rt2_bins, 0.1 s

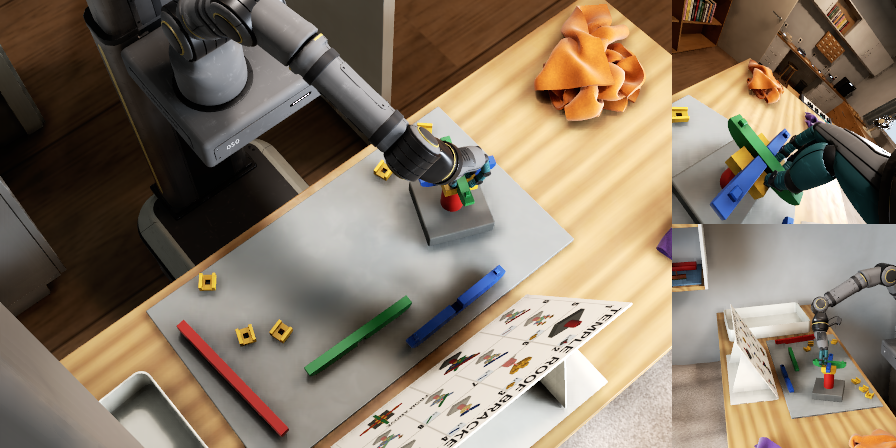R 539 176 994, -4 2 -100, 26 96 1, 15, tips 14 25 106, 18 54 106, 1 52 106. Camera 1000 -398 2268, -37 26 -89, 62 78 -3

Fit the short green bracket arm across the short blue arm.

0 128 128 133 128 128 128 163 128 125 127 128 132 128 129 132 128
